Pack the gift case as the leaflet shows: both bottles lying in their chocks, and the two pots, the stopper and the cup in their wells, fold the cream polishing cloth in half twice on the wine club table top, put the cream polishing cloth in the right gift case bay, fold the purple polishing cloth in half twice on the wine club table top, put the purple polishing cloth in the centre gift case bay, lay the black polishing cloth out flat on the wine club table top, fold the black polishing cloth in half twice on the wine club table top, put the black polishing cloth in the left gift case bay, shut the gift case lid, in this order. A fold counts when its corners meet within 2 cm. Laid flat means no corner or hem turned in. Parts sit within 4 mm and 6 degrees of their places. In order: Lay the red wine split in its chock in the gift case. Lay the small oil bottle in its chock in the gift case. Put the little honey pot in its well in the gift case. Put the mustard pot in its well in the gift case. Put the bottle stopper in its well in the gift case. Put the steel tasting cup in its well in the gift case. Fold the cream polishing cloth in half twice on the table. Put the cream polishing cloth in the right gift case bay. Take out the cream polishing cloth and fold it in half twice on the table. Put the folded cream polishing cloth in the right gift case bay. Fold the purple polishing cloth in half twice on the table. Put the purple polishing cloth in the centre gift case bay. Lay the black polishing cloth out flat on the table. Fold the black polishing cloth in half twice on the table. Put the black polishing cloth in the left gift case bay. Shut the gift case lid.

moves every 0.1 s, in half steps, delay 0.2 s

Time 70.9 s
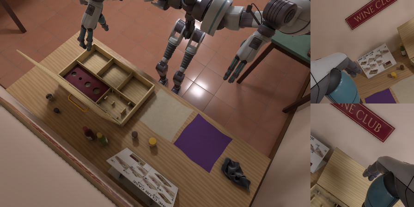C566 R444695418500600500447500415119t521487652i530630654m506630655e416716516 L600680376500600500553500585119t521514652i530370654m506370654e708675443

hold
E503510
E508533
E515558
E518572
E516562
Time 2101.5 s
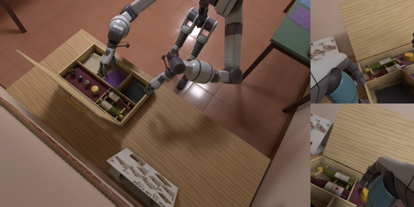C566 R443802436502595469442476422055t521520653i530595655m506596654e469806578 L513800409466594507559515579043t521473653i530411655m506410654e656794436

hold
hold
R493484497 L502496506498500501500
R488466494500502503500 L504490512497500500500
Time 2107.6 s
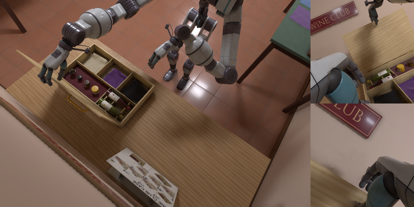C566 R389733379472588462448453429039t522529653i530588654m506589654e473732512 L518771439467593486556531577045t522475653i530409655m506409654e643789432

R500512503t500504500i500495500m500496500
R501510502t500503500i500496500m500496500
R501508502m500496500
R503504500t499500500i500499500m500501500
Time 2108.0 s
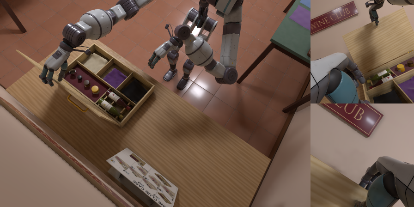C566 R389735379472588462448453429034t522531653i530584654m506586654e473734513 L518771439467593486556531577045t522475653i530409655m506409654e643789432

Rt500503499i500497499m500499500
Rt500501500i500499500m500498500
Rt500502500i500499500m500499500
Rt500504500i500497500m500498500
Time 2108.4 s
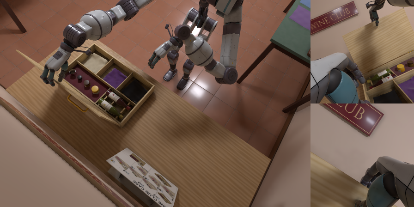C566 R389736380472588462448453429029t521534653i530581654m506584654e472736513 L518771439467593486556531577045t522475653i530409655m506409654e643789432

Rt500506499i500496499
Rt500504499
Rt500498500i500503500
R501500502500502497500t500497501i500504501
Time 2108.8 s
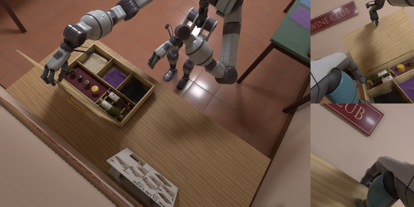C566 R390736380472588462448453429022t522537653i529577654m506582654e472736513 L518771439467593486556531577045t522475653i530409655m506409654e643789432

R502500503t500496501
R506498505t500498501
R507500510t499500500
R508498511t500501500
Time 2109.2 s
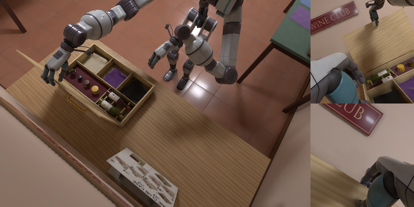C566 R390736380473589462446453430027t521534653i529581654m506581654e472736513 L518771439467593486556531577045t522475653i530409655m506409654e643789432

R505498511498500501500e485516518
R505496511e485514518
R508498511
R510498510
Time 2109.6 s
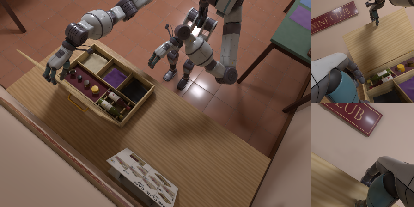C566 R391736382472588462447453430027t521535653i530582655m506582654e470740516 L518771439467593486556531577045t522475653i530409655m506409654e643789432

R507496510i501498500
R507496510
R507498510
R510498510498500501500t500501500
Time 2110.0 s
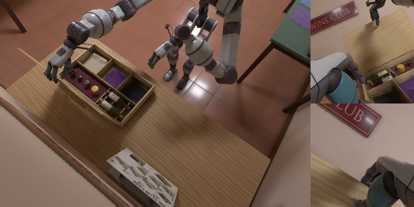C566 R393735384472588462447453430027t521535653i530582655m506582654e468743518 L518771439467593486556531577045t522475653i530409655m506409654e643789432

R510500510
R507500510t500505499i499496499m500499500
R507498510t501507498i499494498m500498499
R507500510t501507498
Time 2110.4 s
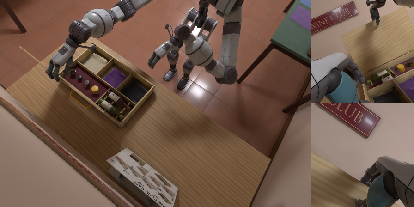C566 R395735386471588461447452430026t521536653i531582655m506582654e467746521 L518771439467593486556531577045t522475653i530409655m506409654e643789432

R507500510
R505500511i500497500m500499500
R506500508498498501500
R506500508
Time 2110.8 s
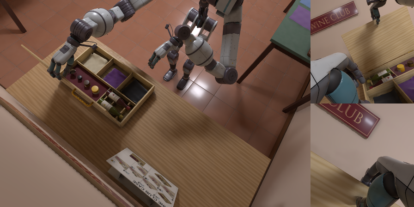C566 R396735388471588461447452430016t522542651i530578653m506580653e466748523 L518771439467593486556531577045t522475653i530409655m506409654e643789432

R505500507
Rt499494502i500502501m500500501
Ri500503501
Ri500503501
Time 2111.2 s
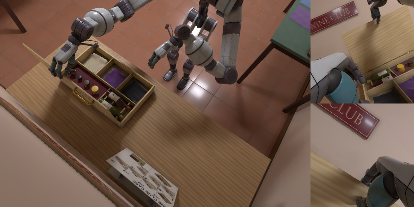C566 R397735389471587460448451430015t522543651i530577654m506579653e465750524 L518771439467593486556531577045t522475653i530409655m506409654e643789432

hold
R503500505i500500499
R509498513i500499500
R515498521498500501500
R518496526
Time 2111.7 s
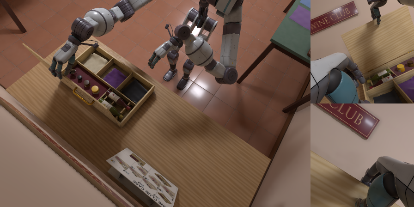C566 R397735390471587460448451430022t521537653i530580655m506579654e465751525 L518771439467593486556531577045t522475653i530409655m506409654e643789432

R522500528498500501500i500498499
R525500532497500502500t500501500i500497499
R528502536t500502500i500496499
R532502541497500502500t500505499i500495499m500498499
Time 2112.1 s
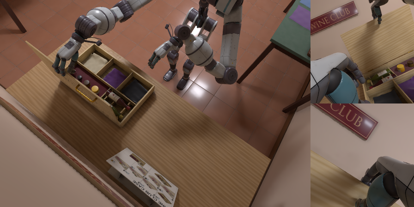C566 R401734394470586459448450431022t521537653i530580655m506579654e463756529 L518771439467593486556531577045t522475653i530409655m506409654e643789432

R534504545497500502500t501507498i500494499
R535506546497500502500
R532506546497500502500t500498501i500502501m500499501e486534546
R531508544497500502500
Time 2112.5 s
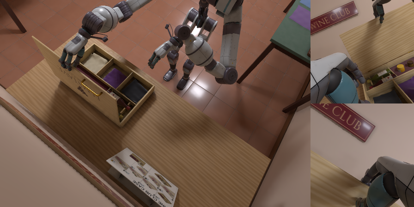C566 R407735403468585457449447433015t522541653i530576654m506578654e461765537 L518771439467593486556531577045t522475653i530409655m506409654e643789432

R531510544497498502500
R533512543497498502500t500499500i500499500
R531514544497500502500t500501500m500498500
R532516541497500502500
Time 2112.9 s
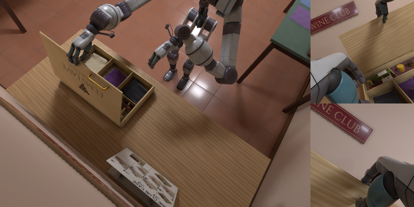C566 R414736412466582454451443434018t521540653i530577655m506577655e459773547 L518771439467593486556531577045t522475653i530409655m506409654e643789432

R530516540497500502500i500499500
R530520540497500502500
R530522540497500502500
R529524541497500502500
